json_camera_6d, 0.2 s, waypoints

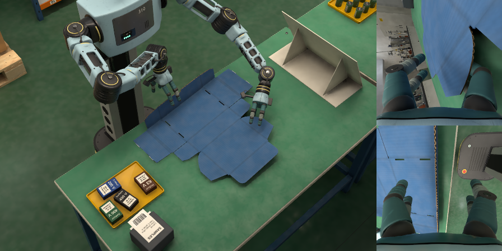R -97 -135 2104, 14 71 69, -65 -46 60, 112, tips 19 -66 131, 19 66 131, -19 66 131, -19 -66 131. L 286 -8 2072, -24 95 -18, 12 21 97, 50, tips 18 33 131, 19 -33 131, -19 -32 131, -19 33 131. Base. Camera 2500, -1 -61 -80
{"right": {"position": [-0.097, -0.135, 2.104], "rotation": [-0.746, 0.537, -0.393, -0.650, -0.462, 0.603], "gripper": 0.112, "thumb": [0.019, -0.066, 0.131], "index": [0.019, 0.066, 0.131], "middle": [-0.019, 0.066, 0.131], "ring": [-0.019, -0.066, 0.131]}, "left": {"position": [0.286, -0.008, 2.072], "rotation": [-0.962, -0.214, 0.168, 0.122, 0.211, 0.970], "gripper": 0.050, "thumb": [0.018, 0.033, 0.131], "index": [0.019, -0.033, 0.131], "middle": [-0.019, -0.032, 0.131], "ring": [-0.019, 0.033, 0.131]}, "base": [0.000, 0.000, 0.000]}

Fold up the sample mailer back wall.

{"right": {"position": [-0.097, -0.135, 2.104], "rotation": [-0.745, 0.540, -0.392, -0.651, -0.458, 0.606], "gripper": 0.112, "thumb": [0.019, -0.066, 0.131], "index": [0.019, 0.066, 0.130], "middle": [-0.019, 0.066, 0.131], "ring": [-0.019, -0.066, 0.131]}, "left": {"position": [0.286, -0.008, 2.072], "rotation": [-0.962, -0.215, 0.167, 0.122, 0.209, 0.970], "gripper": 0.049, "thumb": [0.018, 0.033, 0.132], "index": [0.019, -0.033, 0.131], "middle": [-0.019, -0.033, 0.131], "ring": [-0.019, 0.033, 0.131]}, "base": [0.000, 0.000, 0.000]}
